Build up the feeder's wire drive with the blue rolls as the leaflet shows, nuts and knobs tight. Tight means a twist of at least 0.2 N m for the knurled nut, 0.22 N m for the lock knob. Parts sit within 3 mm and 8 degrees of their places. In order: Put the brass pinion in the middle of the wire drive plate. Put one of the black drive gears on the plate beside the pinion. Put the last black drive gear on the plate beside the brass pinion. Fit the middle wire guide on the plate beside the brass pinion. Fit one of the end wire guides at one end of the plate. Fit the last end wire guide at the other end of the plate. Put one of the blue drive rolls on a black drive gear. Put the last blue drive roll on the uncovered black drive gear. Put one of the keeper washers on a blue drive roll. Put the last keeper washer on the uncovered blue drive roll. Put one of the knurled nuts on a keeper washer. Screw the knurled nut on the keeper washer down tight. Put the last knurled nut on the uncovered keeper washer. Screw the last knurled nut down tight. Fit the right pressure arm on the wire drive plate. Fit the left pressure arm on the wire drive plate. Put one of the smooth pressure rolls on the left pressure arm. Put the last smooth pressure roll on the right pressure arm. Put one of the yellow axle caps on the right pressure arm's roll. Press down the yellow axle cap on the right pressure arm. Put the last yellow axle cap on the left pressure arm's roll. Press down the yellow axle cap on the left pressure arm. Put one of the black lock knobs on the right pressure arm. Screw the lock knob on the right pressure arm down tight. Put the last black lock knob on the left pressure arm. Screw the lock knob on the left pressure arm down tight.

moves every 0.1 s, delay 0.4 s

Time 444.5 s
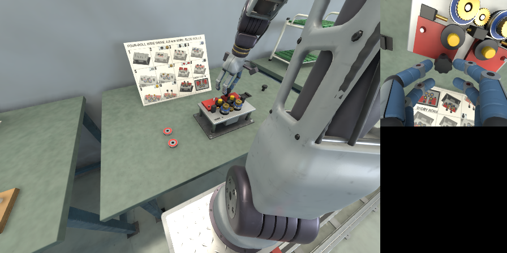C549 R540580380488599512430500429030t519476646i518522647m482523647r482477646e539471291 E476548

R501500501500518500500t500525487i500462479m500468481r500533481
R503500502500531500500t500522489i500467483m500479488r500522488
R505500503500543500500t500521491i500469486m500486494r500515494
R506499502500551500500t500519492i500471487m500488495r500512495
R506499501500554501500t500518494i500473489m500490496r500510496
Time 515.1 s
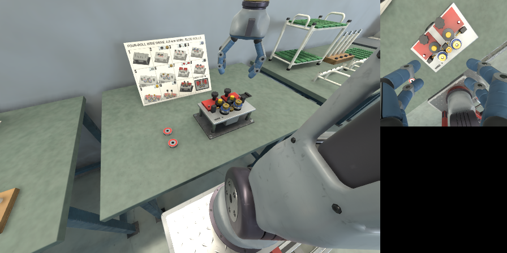C549 R538549355500600501596500472075t518455646i518546646m482545646r482455646e536468261 E476548

hold
hold
hold
hold
hold
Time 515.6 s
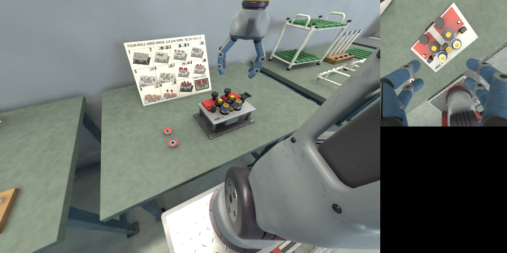C549 R538549355500600501596500472075t518455646i518546646m482545646r482455646e536468261 E476548

hold
hold
hold
hold
hold
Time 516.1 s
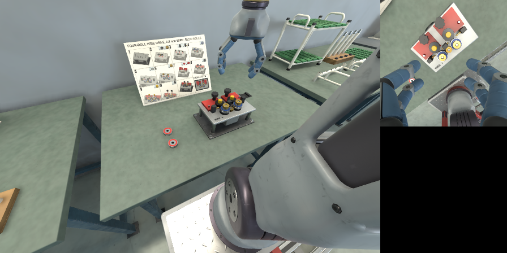C549 R538549355500600501596500472075t518455646i518546646m482545646r482455646e536468261 E476548

done
